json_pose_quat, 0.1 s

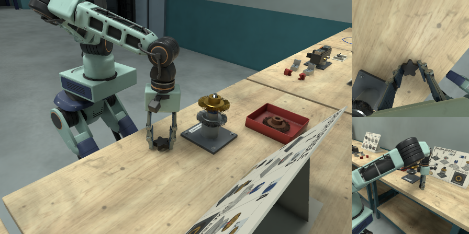R 518 -205 26, 0 0 -100, -80 -59 0, 47. Base. Camera 884 -724 497, -45 73 -51, 83 55 6
{"arm": {"position": [0.518, -0.205, 0.026], "rotation": [0.001, -0.893, 0.451, -0.002], "gripper": 0.047}, "base": [0.000, 0.000, 0.000]}

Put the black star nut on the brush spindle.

{"arm": {"position": [0.518, -0.205, 0.041], "rotation": [0.001, -0.893, 0.450, -0.002], "gripper": 0.038}}
